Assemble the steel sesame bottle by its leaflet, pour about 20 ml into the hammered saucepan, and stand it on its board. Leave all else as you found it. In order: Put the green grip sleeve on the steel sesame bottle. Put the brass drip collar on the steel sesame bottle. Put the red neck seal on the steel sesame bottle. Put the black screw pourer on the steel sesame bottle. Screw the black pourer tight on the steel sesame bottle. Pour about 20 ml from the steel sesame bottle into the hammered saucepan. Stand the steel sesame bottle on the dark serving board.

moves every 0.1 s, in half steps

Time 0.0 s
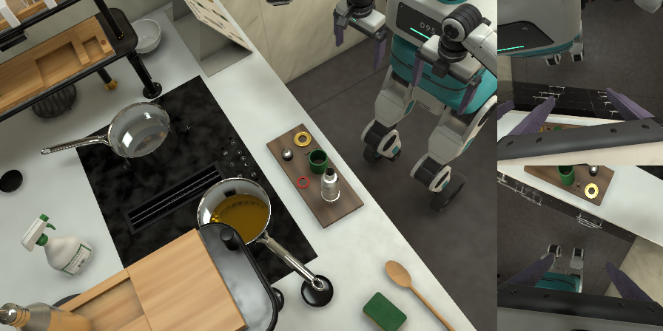C562 R530772469500600500431500572128e478738510 L577765422500600501569500428128e626724371

hold
E490501
E466503
E440505
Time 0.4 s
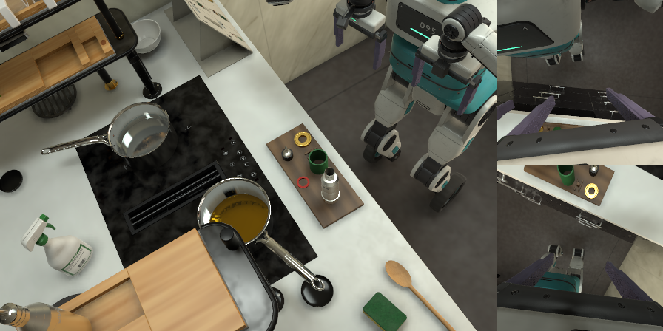C562 R530772469500600500431500572128e478738510 L577765422500600501569500428128e626724371

E428506
E438505
hold
hold
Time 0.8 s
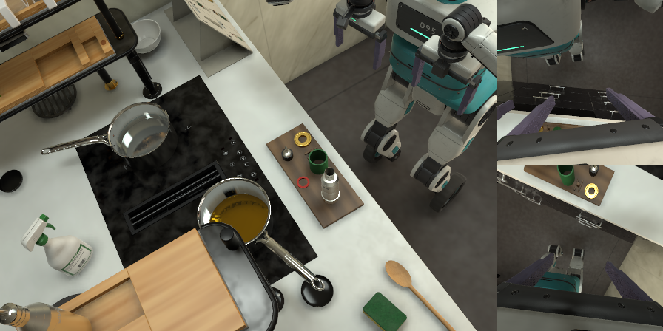C562 R530772469500600500431500572128e478738510 L577765422500600501569500428128e626724371

hold
hold
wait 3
B502500504
B508500516
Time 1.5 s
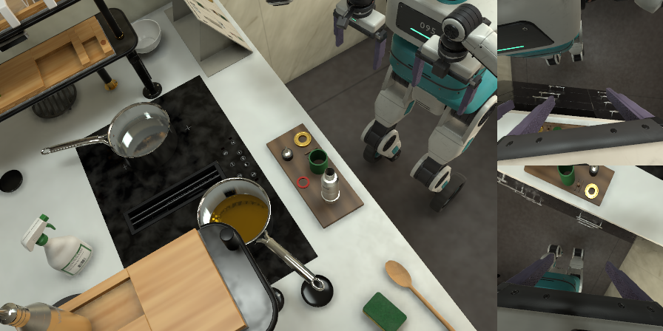C562 R530772469500600500430500572128e477738510 L577765421500600500570500428128e626724371

B517500533
B526501549
L500502496 B531502559
R500500496 B531502561
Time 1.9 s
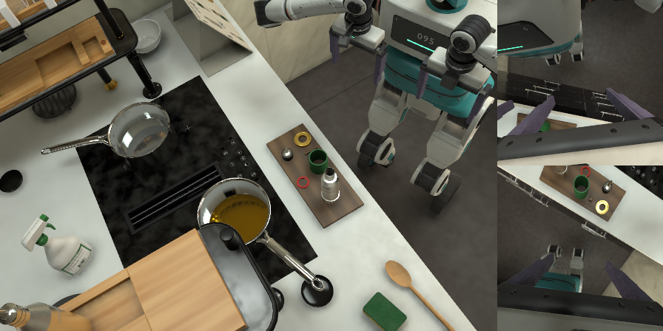C562 R527772452500600500421500562128e470738485 L580765411500600500579500438128e636724368

B528501555
B522501543
B514501527
R500500503 B506500508
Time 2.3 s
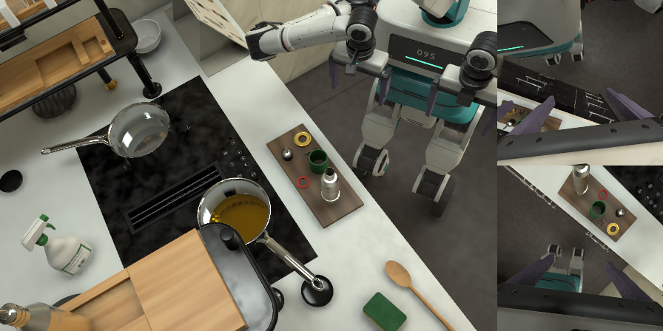C562 R527772434500600500414500550128e465738460 L585766401500600501586500449128e646724366

R501500506 L500498503 B505500487
L498498503 B510500467
L496500499 B517499452
L495502497 B521499445
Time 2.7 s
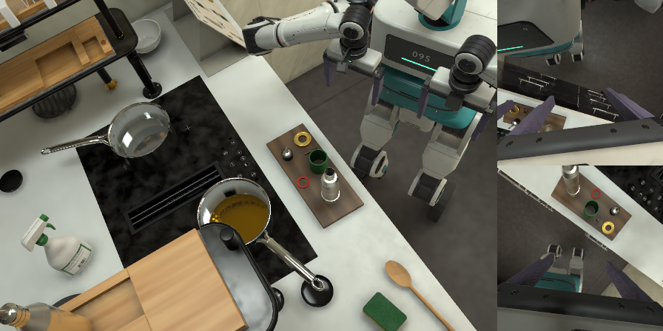C562 R523772436500600500417500556128e462738467 L578765399500600500583500444128e634724358

R497500501 B522499446
B518499455
B512500470
B504500488
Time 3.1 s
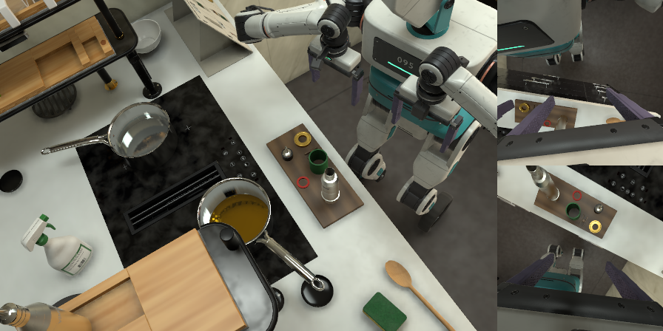C562 R511772440501600500427501568128e457738478 L560765394500600501573500432128e612724346

L504500500
R503500499
R501500498
L498500499
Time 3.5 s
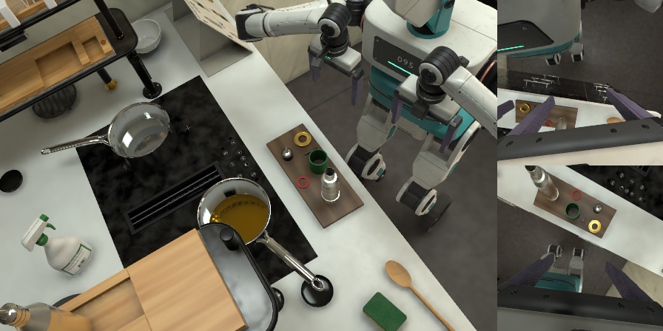C562 R512772440500600500427500568128e457738478 L561765395500600501573500432128e612724346

hold
hold
L495504496508492501472e519502497
L492508490517486501500e537504497
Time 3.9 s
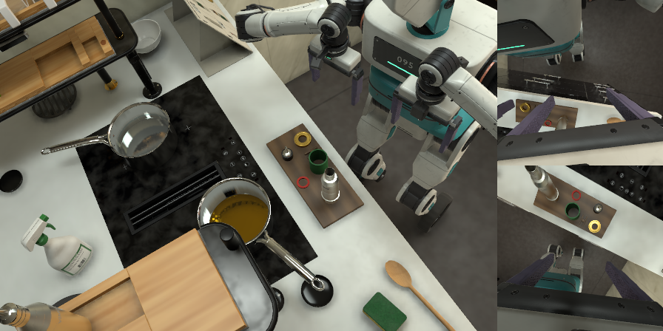C562 R512772440500600500427500568128e457738478 L560766394500600503575502433128e613724346

L490510484523480504500
L486512483524476504500
L484512482525476503500
L485512484527476503500
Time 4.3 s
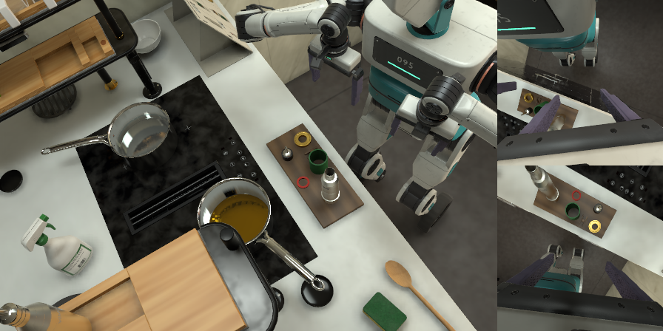C562 R512772440500600500427500568128e457738478 L558768391496598518583513446100e621730344

L485510484527476503500
L485510484527476503500
L483512484525476503500
L481514483525476503500
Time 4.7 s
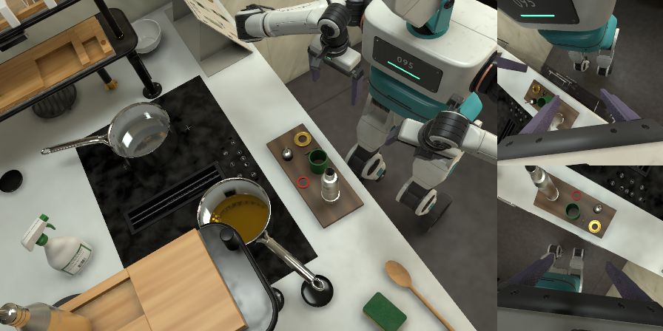C562 R512772440500600500427500568128e457738478 L554770388489592537591524466100e629738343

L481514485527474503500
L481514485527474503500
L479514484524476504500
L476514485524476504500
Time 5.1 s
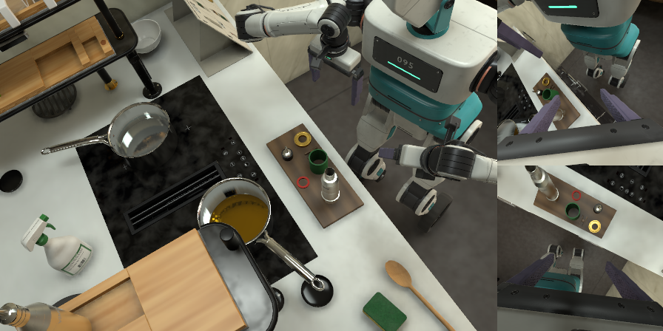C562 R512772440500600500427500568128e457738478 L550774384479583552595531490100e635744343

L476514485527476503500
L476516485527476503500
L474518484527476503500
L474518484527474503500
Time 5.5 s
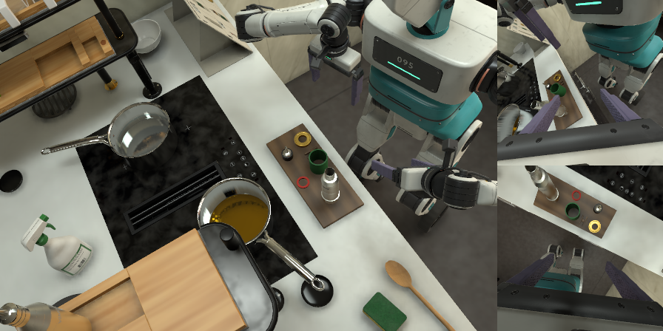C562 R512772440500600500427500568128e457738478 L544778380465568564593533517100e640750343

L474518484527474503500
R499502497 L473520486524476504500
R494512484500498500500e498500504 L472520485524476504500
R486524467500496500500e499494506 L471520482527476503500
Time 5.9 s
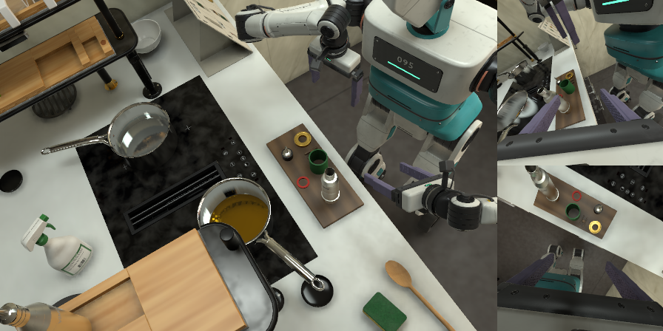C562 R511773438500600500427500568128e457738478 L538782377450554568587529540100e644755345

R477536448500494500500e500488509 L468522483527476503500
R469546431500492500500e502484505 L467522485527476503500
R466552425500490500500e505480498 L470522484527474503500
R464552424497490501500e508480493 L470524484527474503500
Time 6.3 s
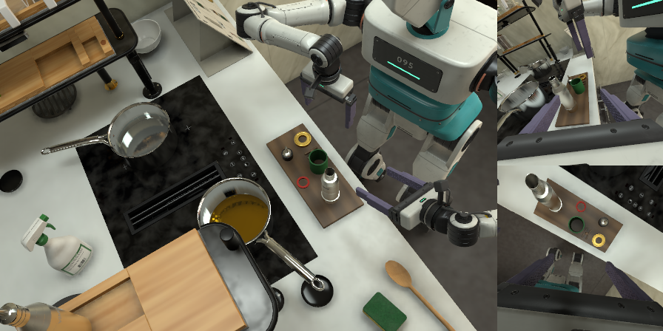C562 R505782425501600501423500563128e458735479 L531787374437539567577520561100e647760346

R464552424497490501500e507498479 L470526484527476503500
R465554427497490501460e506520468 L468524483525476503500
R470558436498492499500e506528468 L467524481525476503500
R477558448497492501500 L471524482524476504500
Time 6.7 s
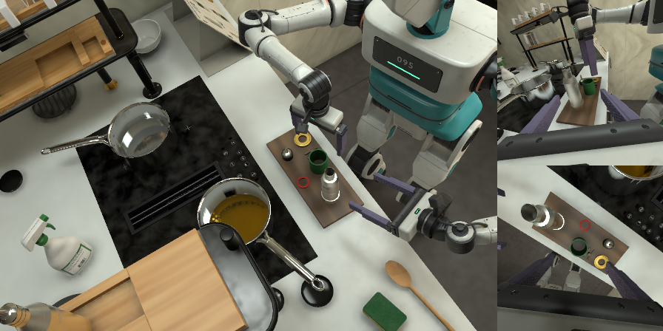C562 R497794410501600501418500558128e459737472 L524793370424524561564507577100e647765347

R488548468497492501500 L477520488518480504500
R497536488 L486512492513488501500
R500520496 L493506497506494501500
hold
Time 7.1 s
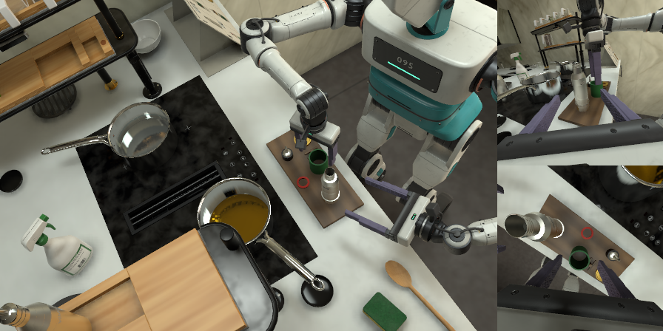C562 R496803405501600501416500555088e460742470 L520796368418517555555500583100e647769347

hold
hold
hold
R500512500
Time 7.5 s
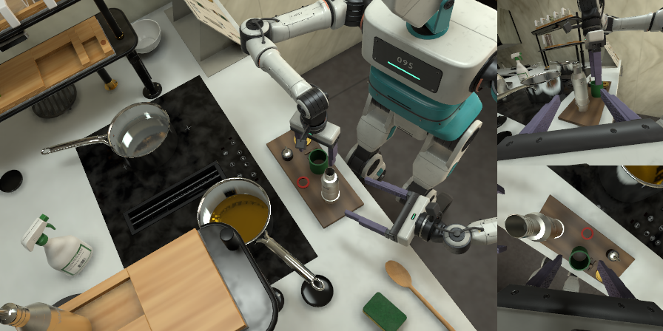C562 R496803405500600500416500555088e459742470 L520796368418517554555500583100e647769348

R502526501
R502536501
R502538501
R500532500
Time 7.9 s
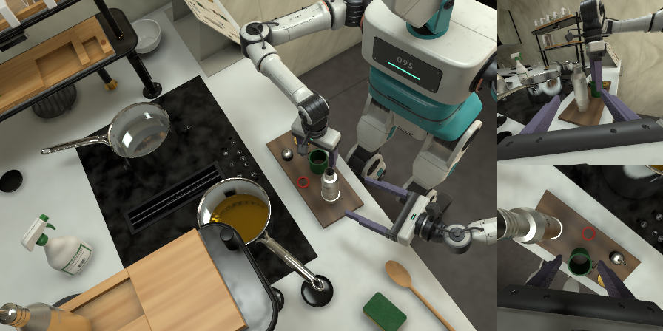C562 R496810405500600500416500555088e459745470 L520796368418517554555500583100e647769348

R502524501500500500460
R502512501500500500460
R500504500500500500460
hold
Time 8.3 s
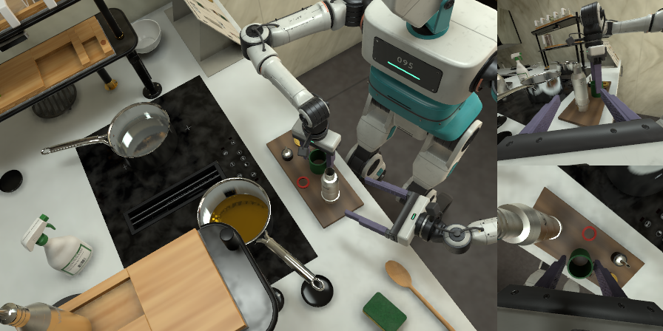C562 R496813405500600500416500555069e459747470 L520796368418517554555500583100e647769348

R500500500500500500460
R500500500500500500490
R500500500500500500490
R500500500500500500490
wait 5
R502480501
R501454498
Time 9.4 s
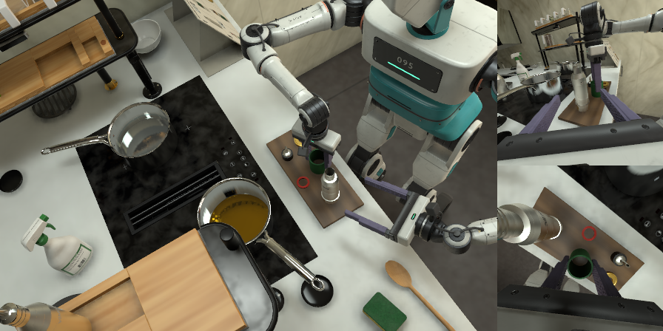C562 R496811405501600500417500555055e459746470 L520796368418517554555500583100e647769348

R501428492500498500500
R503412484500496500500
R505406474500494500500
R508406467
